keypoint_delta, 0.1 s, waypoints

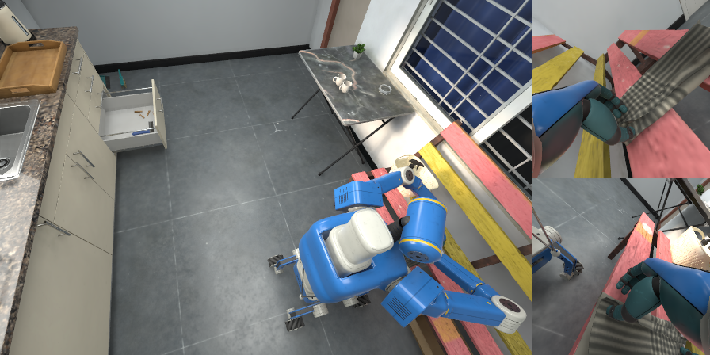R 871 1348 386, 2 99 -12, -14 13 98, 36, tips 15 21 124, 21 72 125, 4 72 125. L 1080 1349 444, 5 99 -13, -35 14 93, 31, tips 15 -23 124, 21 -70 126, 4 -69 125. Base. Camera 1683, 5 84 54, 100 -6 0

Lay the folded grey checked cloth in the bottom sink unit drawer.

R496499500499506515497498525t500500500i500500500m500499500 L498499500495497516493507524t500500500i500500499m500500500 B500500500
